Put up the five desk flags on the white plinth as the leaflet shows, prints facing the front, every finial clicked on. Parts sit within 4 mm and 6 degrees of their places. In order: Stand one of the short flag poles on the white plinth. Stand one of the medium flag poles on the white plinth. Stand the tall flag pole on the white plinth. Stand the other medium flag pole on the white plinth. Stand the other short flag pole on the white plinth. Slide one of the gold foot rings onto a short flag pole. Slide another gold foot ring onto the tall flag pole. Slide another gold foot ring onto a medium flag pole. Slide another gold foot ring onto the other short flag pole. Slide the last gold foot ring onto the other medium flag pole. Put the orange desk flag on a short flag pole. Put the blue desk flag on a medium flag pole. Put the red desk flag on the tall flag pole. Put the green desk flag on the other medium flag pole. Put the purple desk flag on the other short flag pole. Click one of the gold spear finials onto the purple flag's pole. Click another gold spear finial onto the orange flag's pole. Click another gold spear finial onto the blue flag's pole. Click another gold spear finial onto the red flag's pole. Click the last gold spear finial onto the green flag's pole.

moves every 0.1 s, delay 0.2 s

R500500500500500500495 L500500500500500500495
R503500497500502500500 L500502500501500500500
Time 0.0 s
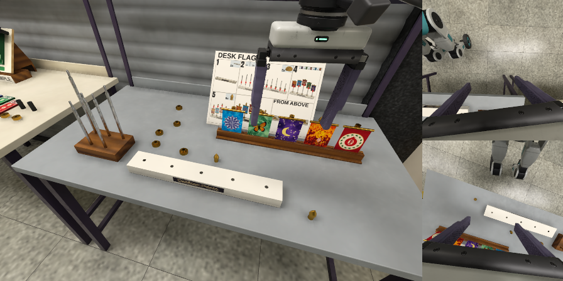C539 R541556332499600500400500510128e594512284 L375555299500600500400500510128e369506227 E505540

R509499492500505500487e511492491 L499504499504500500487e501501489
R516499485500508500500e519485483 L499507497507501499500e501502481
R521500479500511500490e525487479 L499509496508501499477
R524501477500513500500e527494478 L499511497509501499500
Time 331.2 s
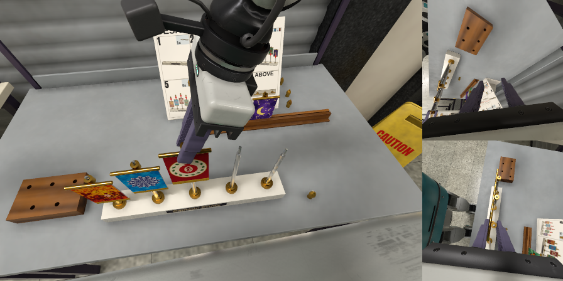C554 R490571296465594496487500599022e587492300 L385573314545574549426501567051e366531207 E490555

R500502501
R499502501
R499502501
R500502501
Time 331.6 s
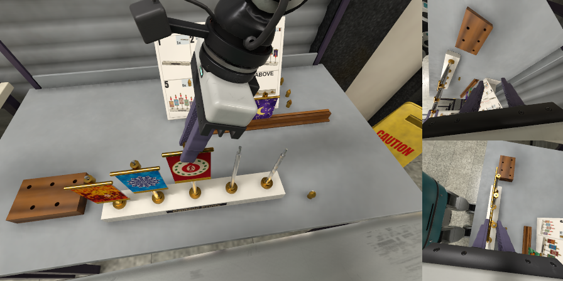C554 R491572297465594496487500599022e587493300 L385573314545574549426501567051e366531207 E490555

R500503501
R501503500
R501500500
hold
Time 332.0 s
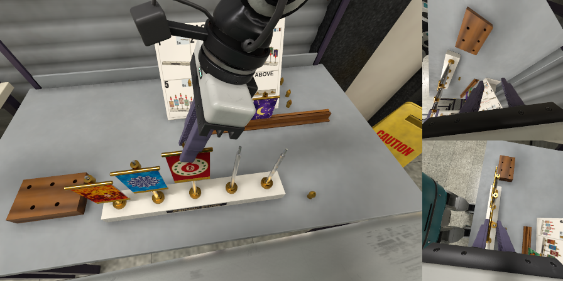C554 R491573297465594496487499599022e587493301 L385573314545574549426501567051e366531207 E490555

hold
hold
hold
hold
R500500500500500500534
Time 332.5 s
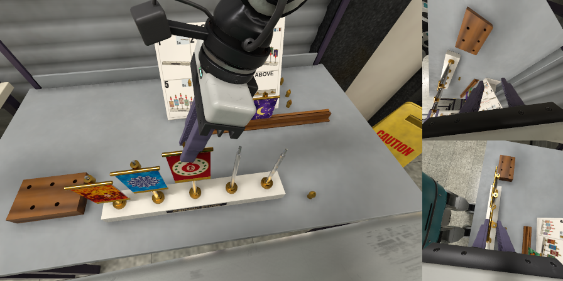C554 R491573297466594496487500599022e587493301 L385573314545574549426501567051e366531207 E490555

hold
hold
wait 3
R500498500
R500492499
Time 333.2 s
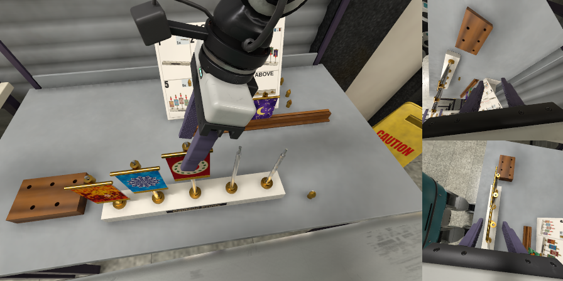C554 R491573297466594496487500599056e587493301 L385573314545574549426501567051e366531207 E490555

R500485499
R501478499
R502478500
R501487500
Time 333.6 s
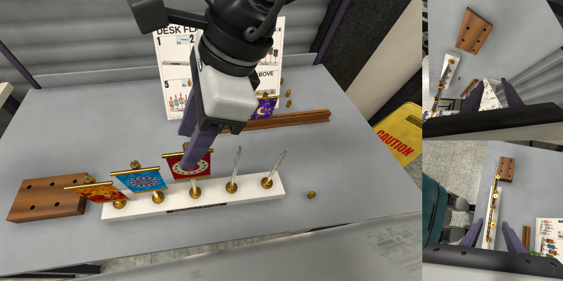C554 R491569297465594496487500599056e588492300 L385573314545574549426501567051e366531207 E490555

hold
hold
hold
hold
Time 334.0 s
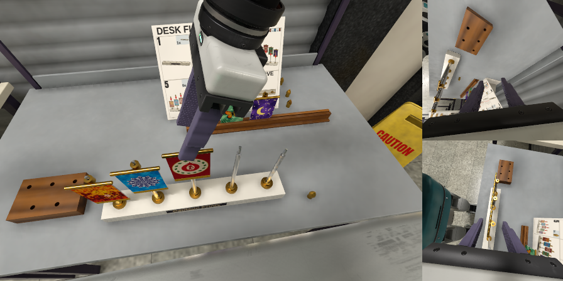C554 R491563297465594496487500599056e589491298 L385573314545574549426501567051e366531207 E490555

R504498520500500500490
R507496539
R510499545e506511504
R513504543e505511504
R515509541e506513505
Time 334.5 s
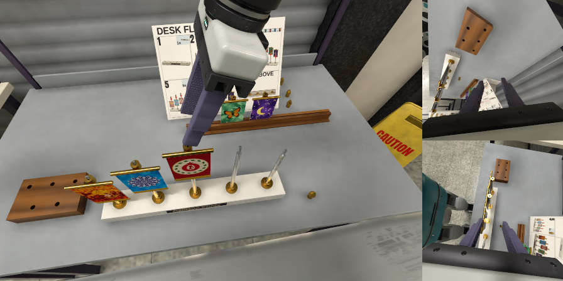C554 R493562305465594496487500599048e590494300 L385573314545574549426501567051e366531207 E490555

R517513539
R518515537
R519516535
R518516536
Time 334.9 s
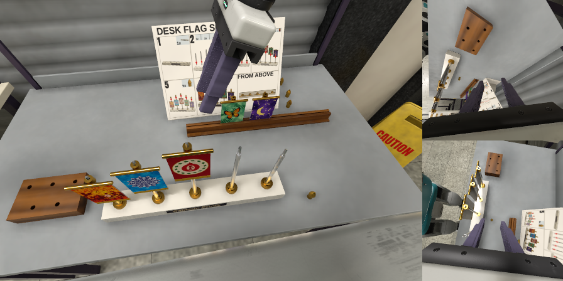C554 R499566324465594495487500599046e593500302 L385573314545574549426501567051e366531207 E490555

R517516538
R518516539
R518516538
R517518537e493511507
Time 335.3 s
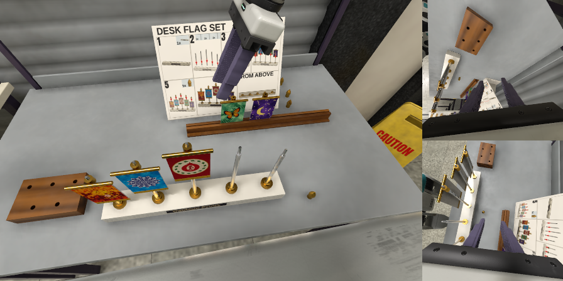C554 R508573340465594495487500599046e595507304 L385573314545574549426501567051e366531207 E490555

R516521537e490512508
R514526533
R512531525
R507530514
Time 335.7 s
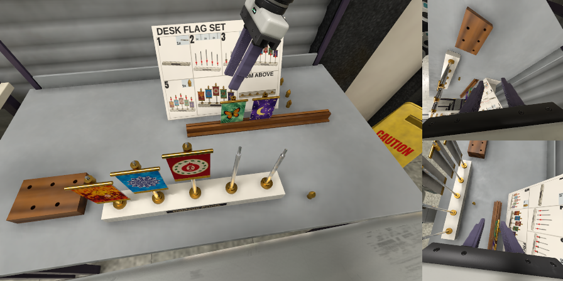C554 R516581357465594495486500599046e592513307 L385573314545574549426501567051e366531207 E490555

R502527503
R500521499
R500513499
R500506500
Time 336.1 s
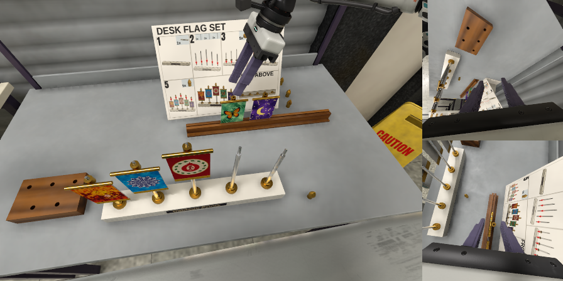C554 R519594364465594495486500599046e590520310 L385573314545574549426501567051e366531207 E490555

hold
hold
R500506500
R500512501
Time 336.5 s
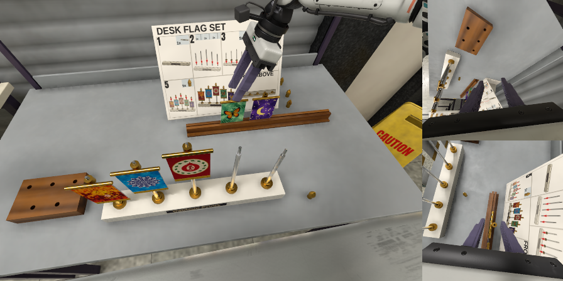C554 R519598363465594496487500599046e590522310 L385573314545574549426501567051e366531207 E490555

R499515502
R499514502
R500512502
R500510501
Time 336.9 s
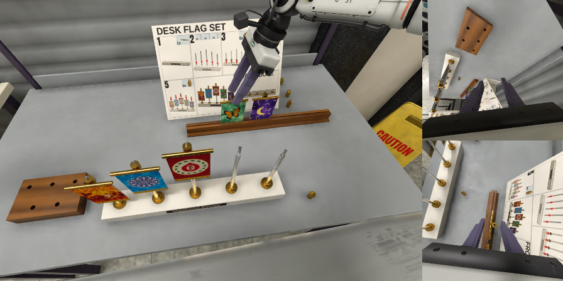C554 R519602364466594496487500599046e589524310 L385573314545574549426501567051e366531207 E490555

R499507501
R499504501
R500502500
hold
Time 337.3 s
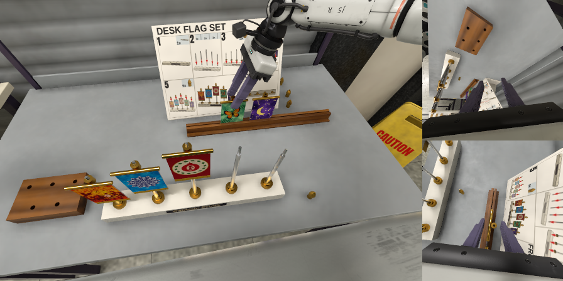C554 R519607364466594496487500599046e588527311 L385573314545574549426501567051e366531207 E490555

hold
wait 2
R501500499
hold
hold
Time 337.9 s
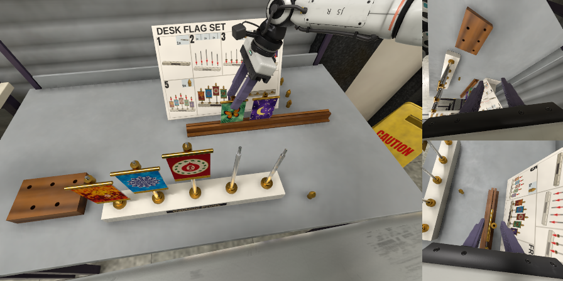C554 R519607364466594496487500599046e588527311 L385573314545574549426501567051e366531207 E490555

hold
R500500500500500500460
R500500500500500500460
R500500500500500500460
R500500500500500500466
hold
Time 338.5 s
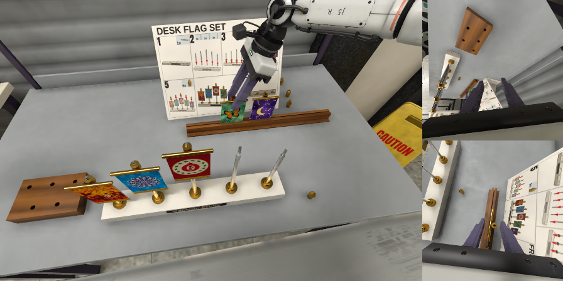C554 R519607364465594496487500599034e588527311 L385573314545574549426501567051e366531207 E490555

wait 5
R500498500
R500496500
R500495500
R500495500
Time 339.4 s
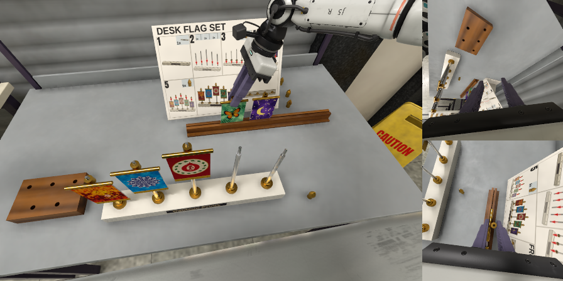C554 R519607364466594496487500599022e589527311 L385573314545574549426501567051e366531207 E490555

R500494500
R500494500
R500494500
R500494499
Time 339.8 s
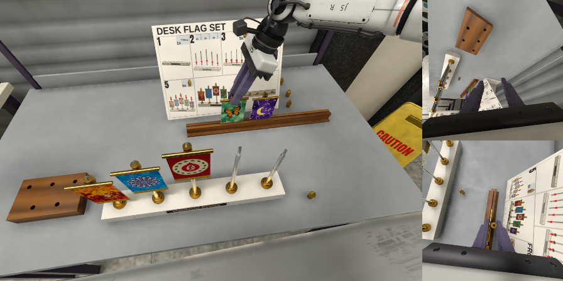C554 R519605364465594496487499599022e589526311 L385573314545574549426501567051e366531207 E490555

R500494499
R500494499e499494500
R500494499
R500494500
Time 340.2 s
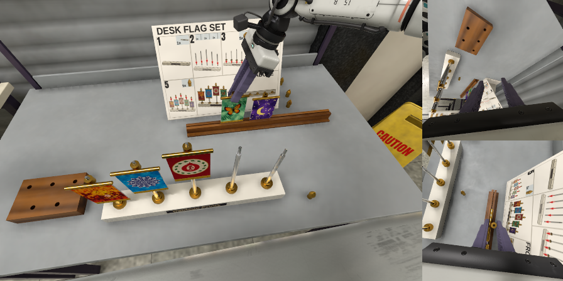C554 R519602364465594496487499599022e589524310 L385573314545574549426501567051e366531207 E490555

R501495500
R500495500
R500495500
R500496500
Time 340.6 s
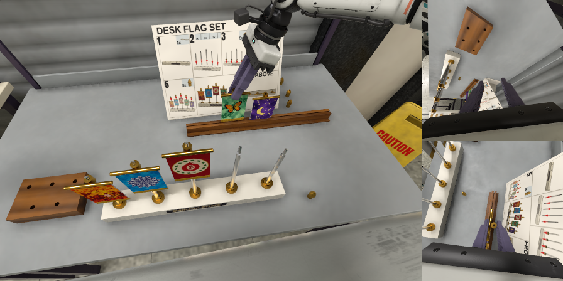C554 R519599364465594496487500599022e589522310 L385572314545574549426501567051e366531207 E490555

hold
hold
R500493501
R500484499
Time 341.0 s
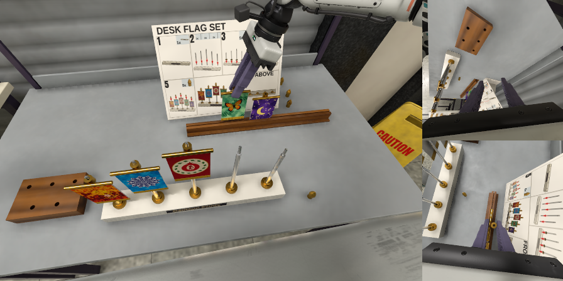C554 R519598364465594496487500599022e589522310 L385573314545574549426501567051e366531207 E490555

R500473489
R499466479
R498461474
R497461472499500500500
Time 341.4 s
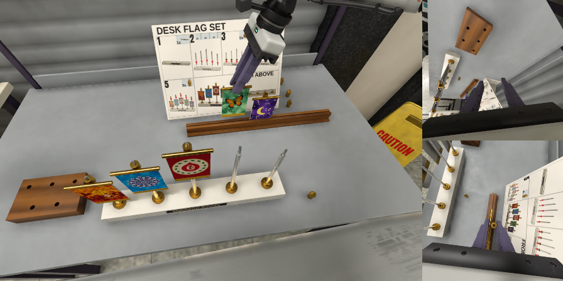C554 R519591362465594496487499599022e591518309 L385573314545574549426501567051e366531207 E490555

R497465471e511479488
R497468470
R497468468
R497468467
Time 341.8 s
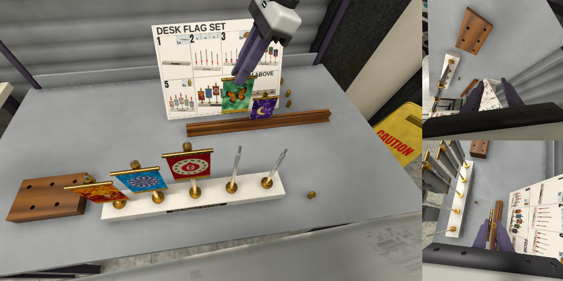C554 R518574350465594496487499599022e598509303 L385573314545574549426501567051e366531207 E490555

R496467467
R496466467
R496467467
R497468467e504483487
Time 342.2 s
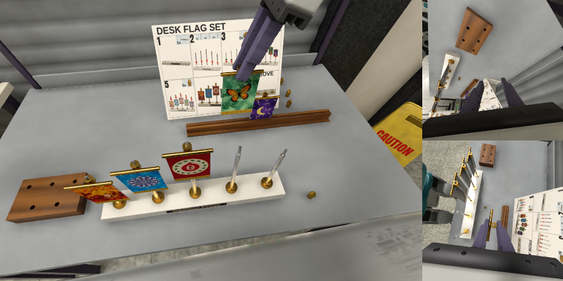C554 R516560336465594496487499599022e602502298 L385573314545574549426501567051e366531207 E490555

R497473464
R498479460
R499485458
R501490459
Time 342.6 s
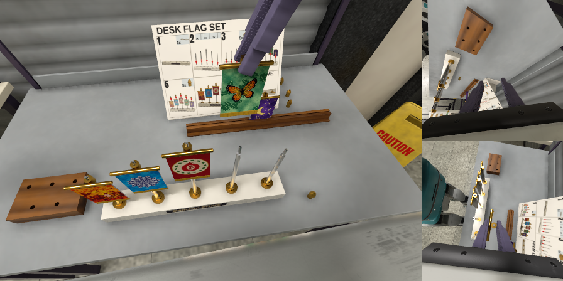C554 R515546320466594496487499599022e605496292 L385573314545574549426501567051e366531207 E490555

R504498463e511496487
R505506469
R504520480
R502534491
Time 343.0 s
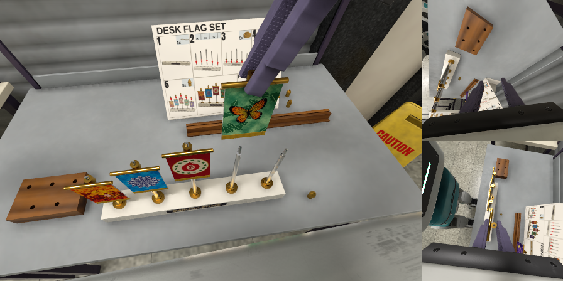C554 R515542302466594496487499599022e609493286 L385573314545574549426501567051e366531207 E490555

R500542499
R499544503e502512507
R498541506e499510507
R497534508
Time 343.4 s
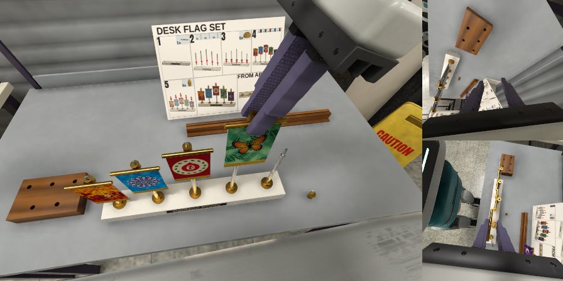C554 R516555297466594496487500599022e613498286 L385573314545574549426501567051e366531207 E490555

R497526509
R497519508
R498510505
hold
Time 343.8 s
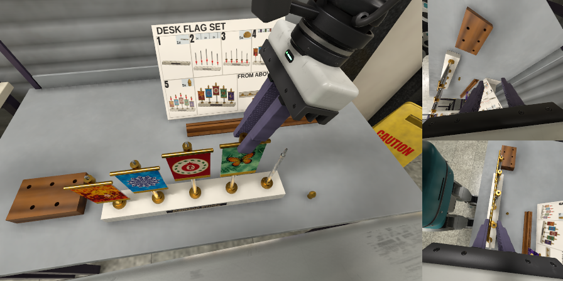C554 R515571300466594495487500599022e612502290 L385572314545574549426501567051e366531207 E490555

hold
hold
R501501499
R501503499
R500504499
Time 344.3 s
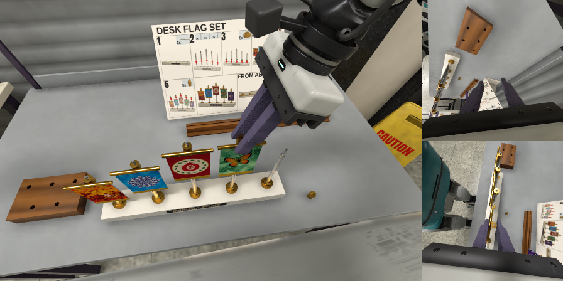C554 R514573301466594496487500599022e611503291 L385572314545574549426501567051e366531207 E490555

R500503498
hold
hold
R500500500
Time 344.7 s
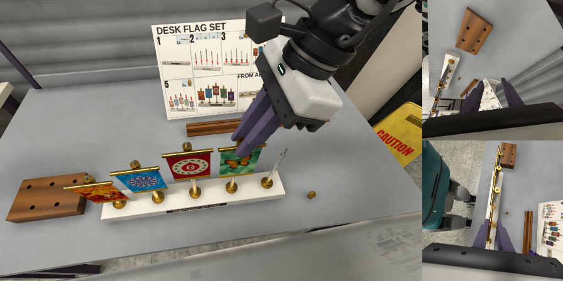C554 R515575301466594496487500599022e611504291 L385572314545574549426501567051e366531207 E490555

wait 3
R499501499
hold
hold
R500501500
R500502500
R500502500
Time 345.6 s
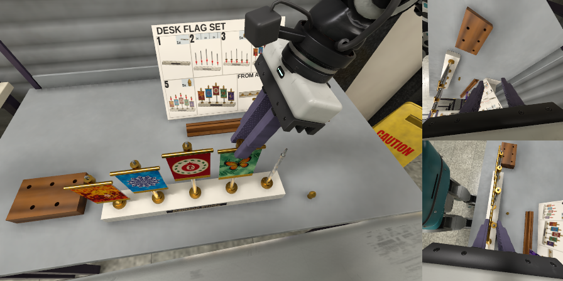C554 R514575300466594496487500599022e611504291 L385572314545574549426501567051e366531207 E490555

R501502500
R501503500
R500503500
R500503500
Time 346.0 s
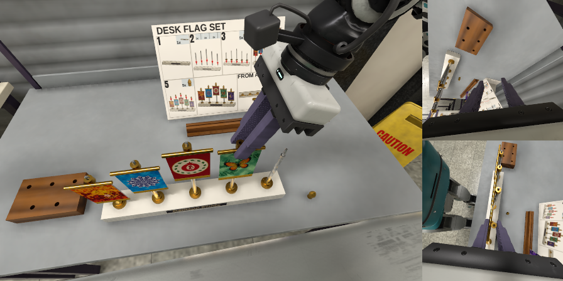C554 R515576300466594496487500599022e611504291 L385572314545574549426501567051e366531207 E490555

R500504500
R500505500
R500505501
R500506501
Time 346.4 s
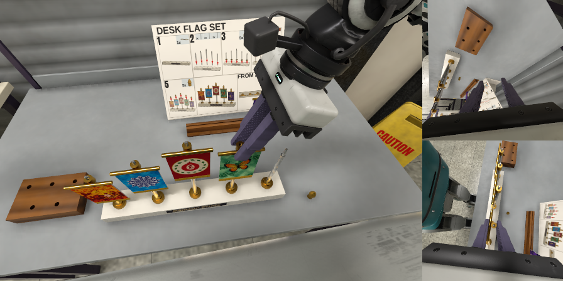C554 R515577300466594496487500599022e611505292 L385572314545574549426501567051e366531207 E490555

R500506501
R500506501
R500505501
R500503500
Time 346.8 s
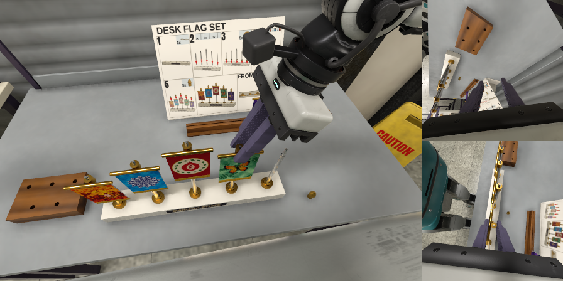C554 R515580301465594496487500599022e611506292 L385572314545574549426501567051e366531207 E490555

R500500500
hold
R500500500
hold
